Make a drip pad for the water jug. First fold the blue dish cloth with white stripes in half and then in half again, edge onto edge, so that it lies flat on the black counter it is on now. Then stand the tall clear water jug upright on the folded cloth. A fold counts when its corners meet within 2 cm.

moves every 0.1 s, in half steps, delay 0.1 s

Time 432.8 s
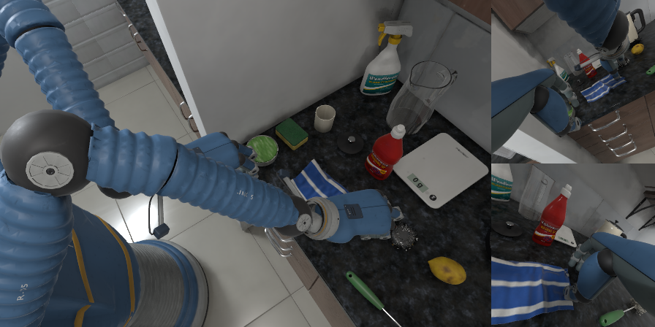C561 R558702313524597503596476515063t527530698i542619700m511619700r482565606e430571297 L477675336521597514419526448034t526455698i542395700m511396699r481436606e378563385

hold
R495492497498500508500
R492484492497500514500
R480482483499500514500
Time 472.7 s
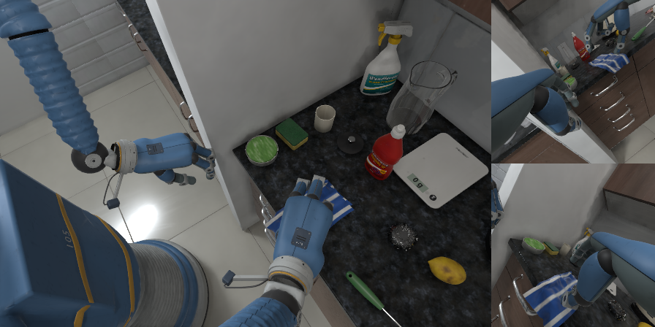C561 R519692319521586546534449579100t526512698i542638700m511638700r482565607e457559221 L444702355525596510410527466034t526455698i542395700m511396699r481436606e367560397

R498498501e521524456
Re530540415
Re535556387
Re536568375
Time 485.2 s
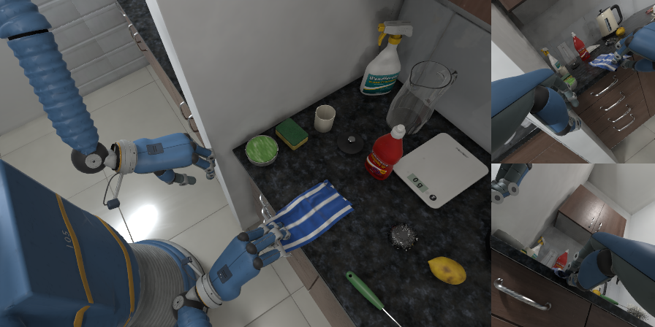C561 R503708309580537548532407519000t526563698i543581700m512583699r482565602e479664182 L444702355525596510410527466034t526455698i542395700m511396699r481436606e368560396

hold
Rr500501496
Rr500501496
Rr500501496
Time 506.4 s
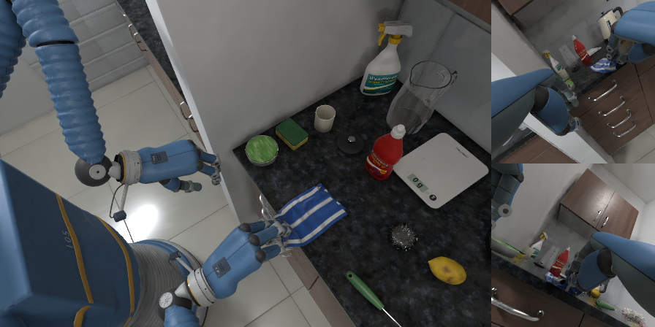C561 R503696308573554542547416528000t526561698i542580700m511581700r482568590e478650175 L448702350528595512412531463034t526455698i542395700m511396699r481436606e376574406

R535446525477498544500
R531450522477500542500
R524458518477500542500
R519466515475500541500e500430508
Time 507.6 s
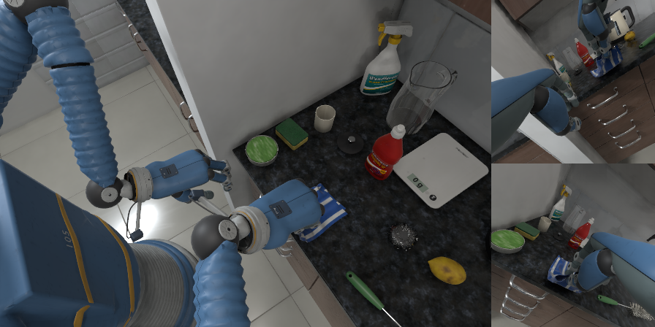C561 R513685314514599508585484551000t526562698i542580700m511581700r482568590e479615181 L459703342532593519419537455034t526455698i542395700m511396699r481436606e389579390

L597510411514468479500
L593510410514470479500
L568508433510478484500
L537504460
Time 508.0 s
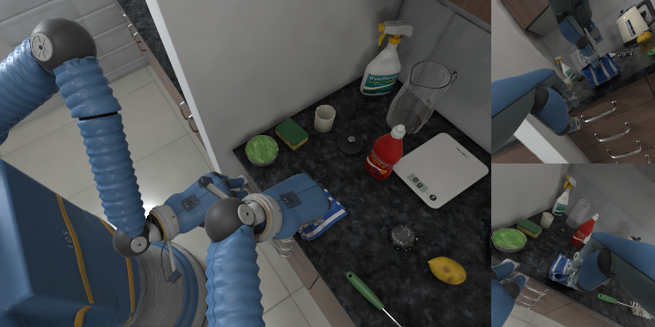C561 R513684315506600503585493552000t526562698i542580700m511581700r482568590e480612185 L476704329536588532433548444034t526455698i542395700m511396699r481436606e403589365

hold
R497496503
hold
hold
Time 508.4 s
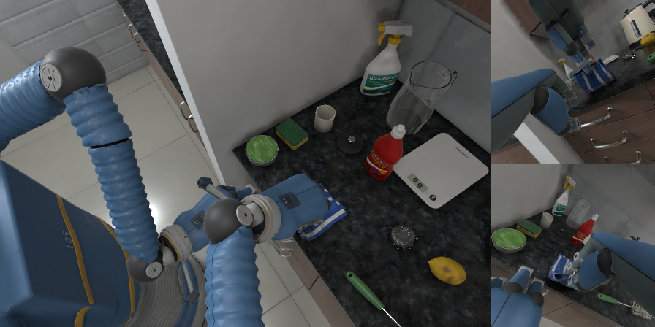C561 R513684315507600503585492551000t526562698i542580700m511581700r482568590e480612185 L481705324537585537438553442034t526455698i542395700m511396699r481436606e406594356

hold
hold
R498496500
L498496501
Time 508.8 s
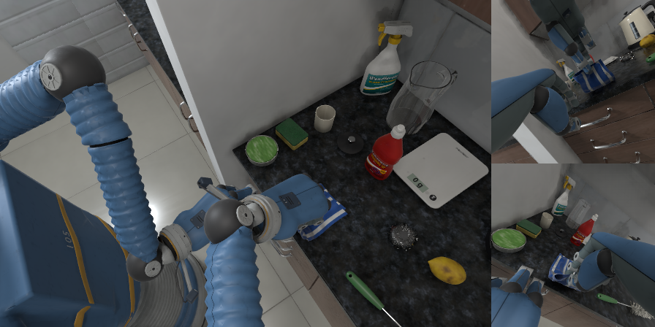C561 R513684315507600503585492551000t526562698i542580700m511581700r482568590e480612185 L481705324538585536438553442034t526455698i542395700m511396699r481436606e406594356

hold
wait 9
R514496510496500509500
R532496520489498518500
R548498529485498525500
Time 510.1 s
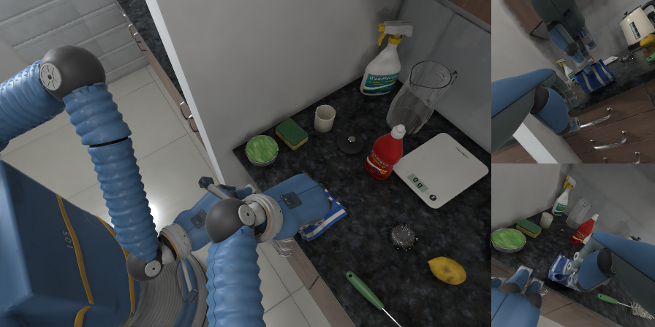C561 R514684315505600502585494552000t526562698i542580700m511581700r482568590e480612185 L481705324538585536438553442034t526455698i542395700m511396699r481436606e406594356

R553502534482496529500e524496578
R552506532485498525500
R550512531486498521500
R548516529487498517500
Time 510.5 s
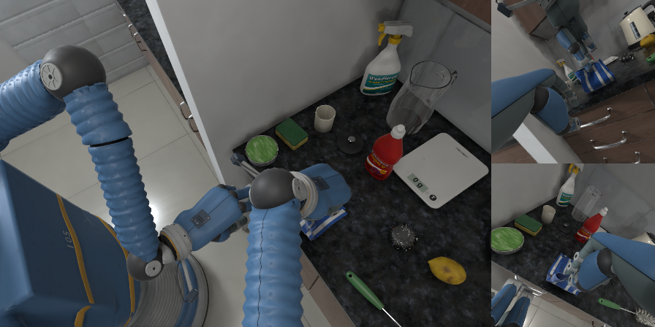C561 R522685319489599493584514553000t526562698i542580700m511581700r482568590e483610196 L481705324538585536438553442034t526455698i542395700m511396699r481436606e406594356

R547520526488498516500
R547522526490500516500
R545520526490500514500
R539522524490500514500
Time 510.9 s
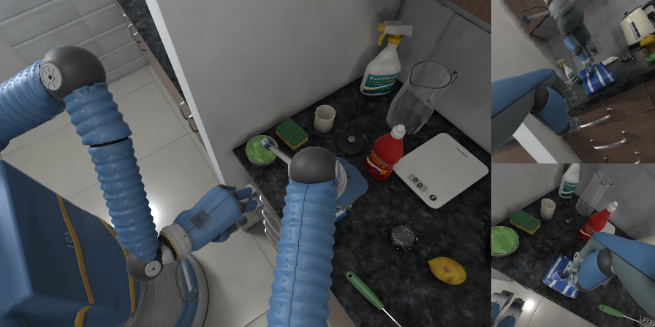C561 R529689323477596485581527553000t526562698i542580700m511581700r482568590e486611209 L481705324538585536438553442034t526455698i542395700m511396699r481436606e406594356

R535522523491498512500
R530524520491498510500
R527526517492498508500
R525526517494500509500
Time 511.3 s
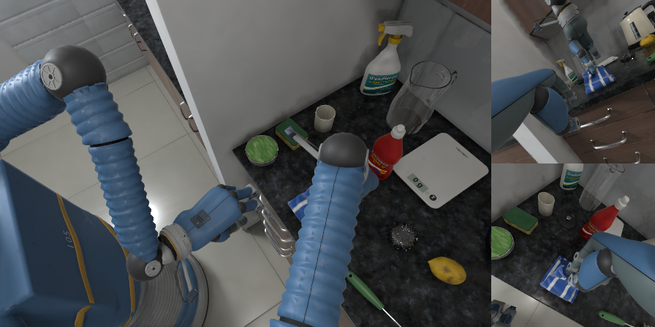C561 R534693326469593479577537552000t526562698i542580700m511581700r482568590e488613221 L481705324538585536438553442034t526455698i542395700m511396699r481436606e406594356

R523526516492500508500
R525526517492500508500
R523524516492498506500
R514518512495498505500
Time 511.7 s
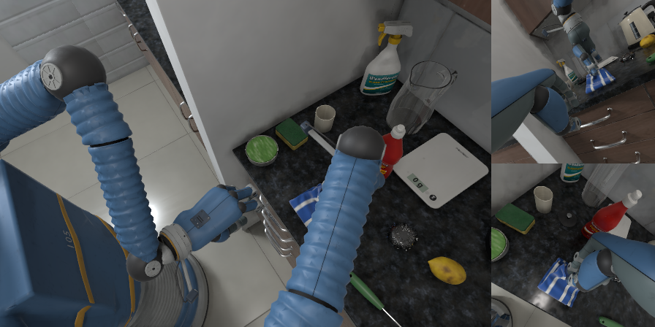C561 R539697329463589475574545550000t526562698i542580700m511581700r482568590e488616231 L481705324538585536438553442034t526455698i542395700m511396699r481436606e406594356

R507508506
hold
hold
hold
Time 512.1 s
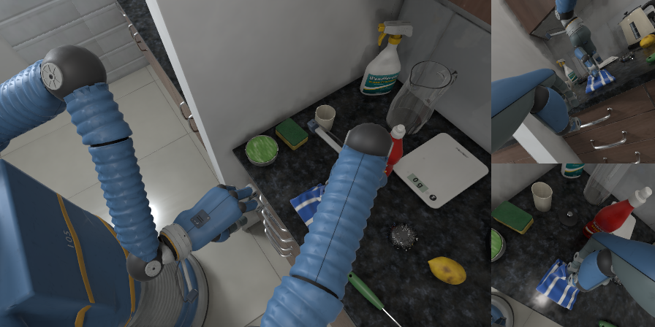C561 R540699329461588473573547550000t526562698i542580700m511581700r482568590e488618236 L481705324538585536438553442034t526455698i542395700m511396699r481436606e406594356

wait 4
R498496501
hold
hold
hold
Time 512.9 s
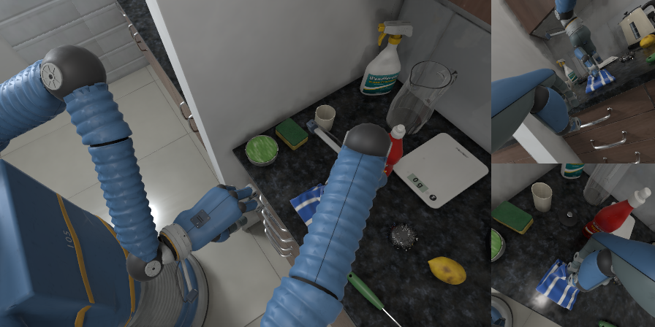C561 R540699330462589473573546550000t526562698i542580700m511581700r482568590e488618236 L481705324538585536438553442034t526455698i542395700m511396699r481436606e406594356

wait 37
R501494504503500497500
R506492510503500495500
R509492515506500493500
R510492517506500491500
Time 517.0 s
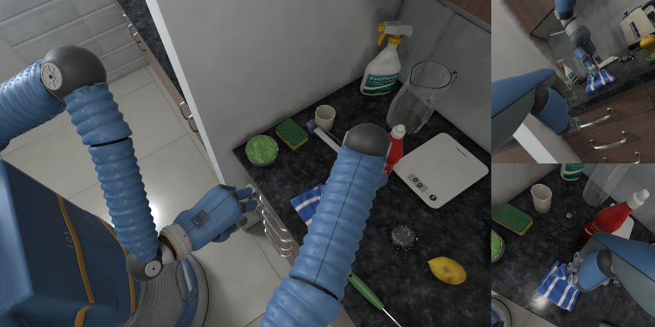C561 R541699330463589474574545550000t526562698i542580700m511581700r482568590e488618236 L481705324538585536438553442034t526455698i542395700m511396699r481436606e406594356

R508492517506500491500
R509492515506500491500
R506492510
hold
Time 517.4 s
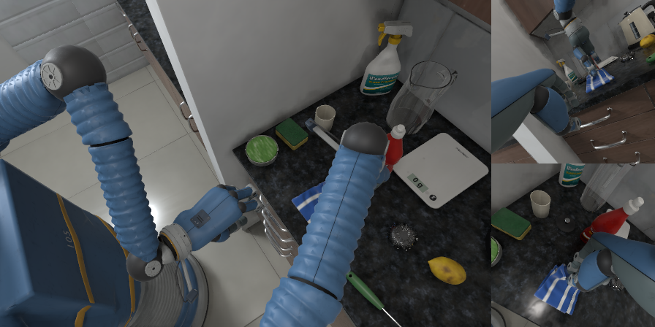C561 R543699333467592477576540552000t526562698i542580700m511581700r482568590e488618236 L481705324538585536438553442034t526455698i542395700m511396699r481436606e406594356

hold
R498496501500502498500
hold
hold
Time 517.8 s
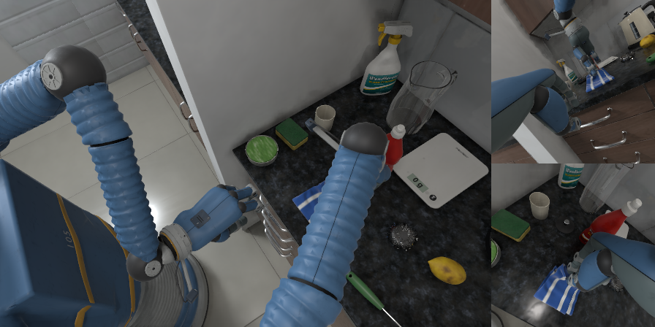C561 R544698334468592478576539552000t526562698i542580700m511581700r482568590e488618235 L481705324538585536438553442034t526455698i542395700m511396699r481436606e406594356

hold
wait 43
Rr499498504
Rr499499506
Rr499499506
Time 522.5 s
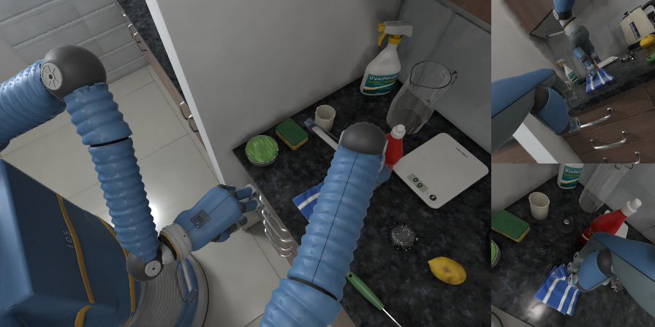C561 R544698334468592478577539551000t526562698i542580700m511581700r481567592e488618235 L481705324538585536438553442034t526455698i542395700m511396699r481436606e406594356

Rr500499506
Rr500500506
Rr500500507
Rr500500507
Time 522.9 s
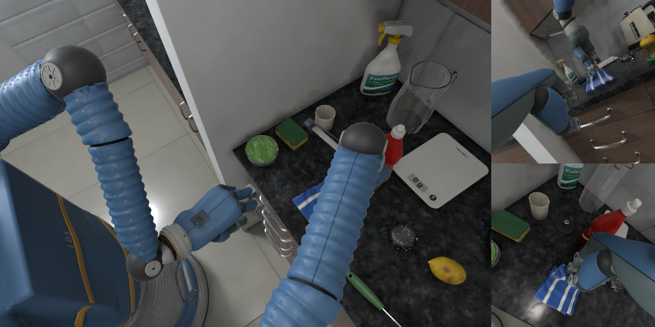C561 R544698334468592478577539551000t526562698i542580700m511581700r481566600e488618235 L481705324538585536438553442034t526455698i542395700m511396699r481436606e406594356

Rr500500506
Rr500499505
Rr500499504
Rr500498503
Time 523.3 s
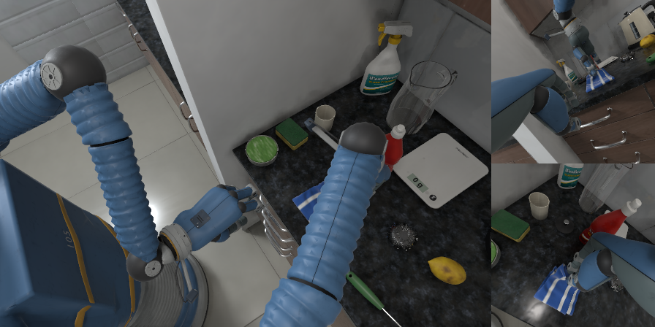C561 R544698334468592478577539551000t526562698i542580700m511581700r481566608e488618235 L481705324538585536438553442034t526455698i542395700m511396699r481436606e406594356

Rr500498503
Rr500498503
Rr500498503
Rr500498503
Rr501498503
Rr501498503
Rr501498503
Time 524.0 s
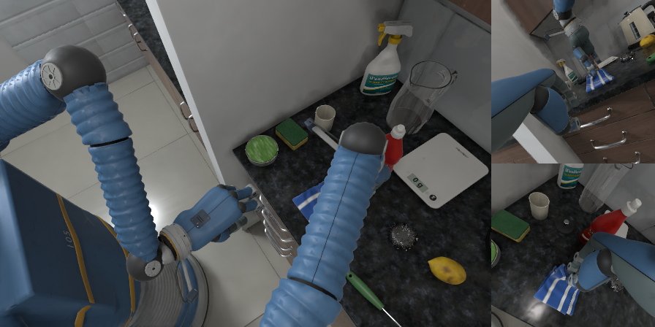C561 R544698334468592478577538551000t526562698i542580700m511581700r481561616e488618235 L481705324538585536438553442034t526455698i542395700m511396699r481436606e406594356

Rr500498503
Rr500498504
Rr500498504
Rr500499504
Rr500499504
Rr500499504
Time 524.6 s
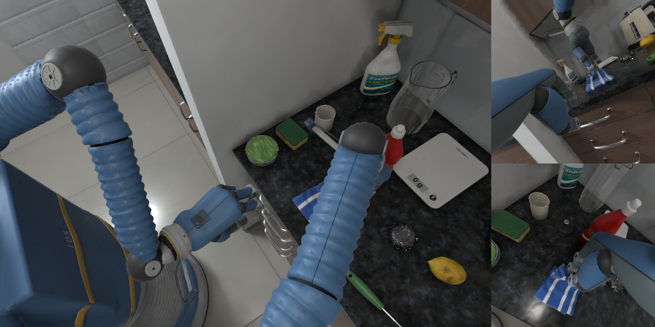C561 R544698334468592478577538551000t526562698i542580700m511581700r482558622e488618235 L481705324538585536438553442034t526455698i542395700m511396699r481436606e406594356

Rr500498504
Rr500498503
Rr500499504
Rr500499504
Rr500499504
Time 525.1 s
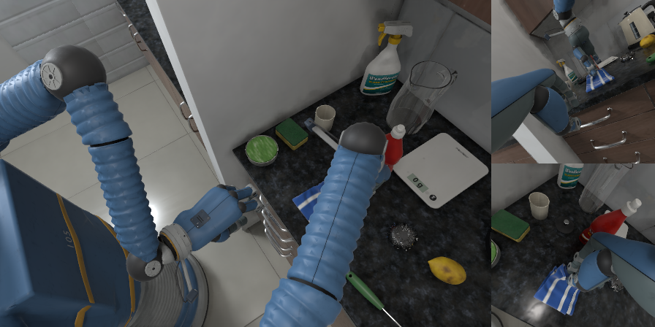C561 R544698334468592478577538551000t526562698i542580700m511581700r482555628e488618235 L481705324538585536438553442034t526455698i542395700m511396699r481436606e406594356

Rr500499504
Rr500499504
Rr500499504
Rr500499504
Rr500499504
Rr500500504
Rr500500504
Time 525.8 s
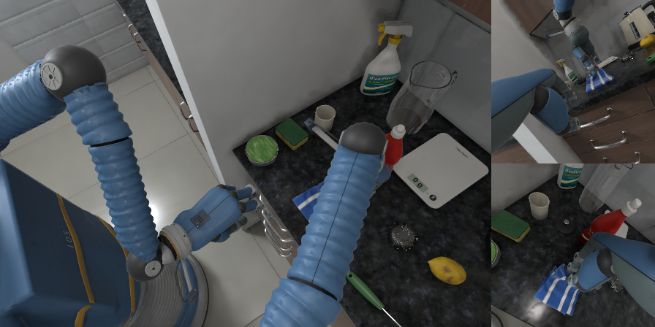C561 R544698334468592478577539551000t526562698i542580700m511581700r482553639e488618235 L481705324538585536438553442034t526455698i542395700m511396699r481436606e406594356

Rr500500504
Rr501500504
Rr500500504
Rr500500504
Rr500500504
Rr500500504
Rr500500504
Rr500500503
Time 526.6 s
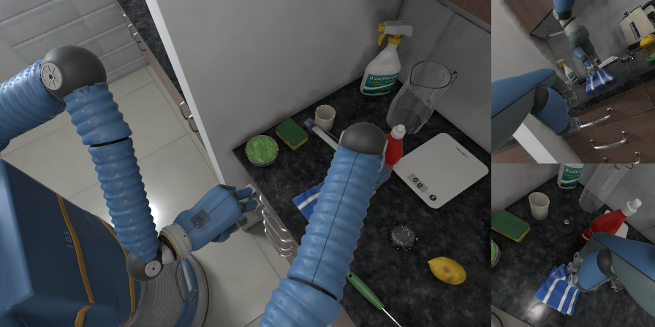C561 R544698334468592478577538551000t526562698i542580700m511581700r482553649e488618235 L481705324538585536438553442034t526455698i542395700m511396699r481436606e406594356

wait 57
Rr500504506
Rr499508509
Rr499508509
Rr499508509
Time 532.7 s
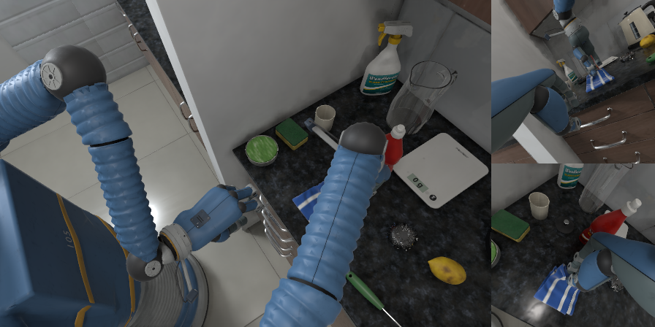C561 R544698334468592478577539551000t526562698i542580700m511581700r482559658e488618235 L481705324538585536438553442034t526455698i542395700m511396699r481436606e406594356

Rr499509508
Rr499507507
Rr499505506
hold
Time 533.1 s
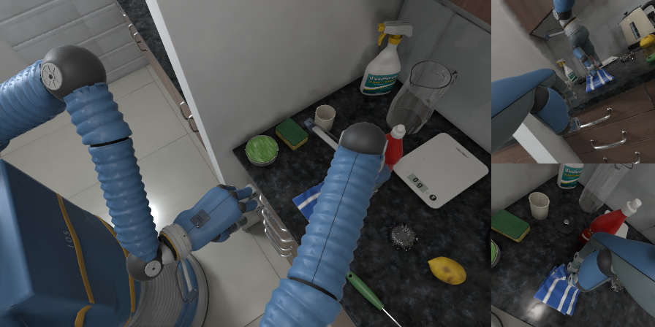C561 R544698334468592478577539551000t526562698i542580700m511581700r480569668e488618235 L481705324538585536438553442034t526455698i542395700m511396699r481436606e406594356

Rr500502504
Rr500502504
Rr500502504
Rr500502504
